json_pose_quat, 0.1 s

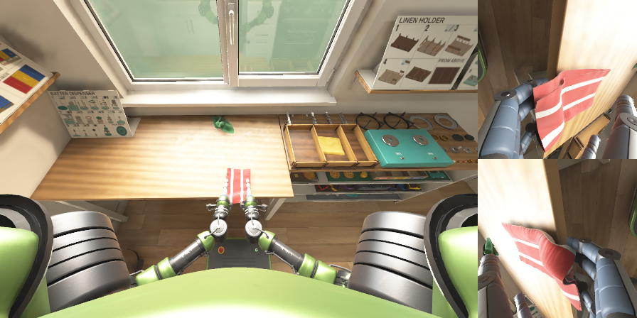R 377 -40 804, 58 12 -81, -82 7 -57, 102, tips 0 -97 132, 12 22 147, -12 22 147. L 379 56 804, 57 -13 -81, 82 6 57, 101, tips 0 97 133, 12 -21 147, -12 -22 147. Base. Head 0 58. Camera 100 0 1646, 53 0 -85, 0 -100 0
{"right": {"position": [0.377, -0.040, 0.804], "rotation": [0.261, -0.661, 0.683, -0.166], "gripper": 0.102, "thumb": [0.000, -0.097, 0.132], "index": [0.012, 0.022, 0.147], "middle": [-0.012, 0.022, 0.147]}, "left": {"position": [0.379, 0.056, 0.804], "rotation": [0.262, 0.666, 0.679, 0.163], "gripper": 0.101, "thumb": [0.000, 0.097, 0.133], "index": [0.012, -0.021, 0.147], "middle": [-0.012, -0.022, 0.147]}, "base": [0.000, 0.000, 0.000], "head": [-0.001, 1.013]}

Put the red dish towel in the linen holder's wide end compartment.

{"right": {"position": [0.374, -0.039, 0.804], "gripper": 0.101, "thumb": [0.000, -0.098, 0.133], "middle": [-0.012, 0.021, 0.147]}, "left": {"position": [0.375, 0.057, 0.805], "middle": [-0.012, -0.021, 0.147]}}
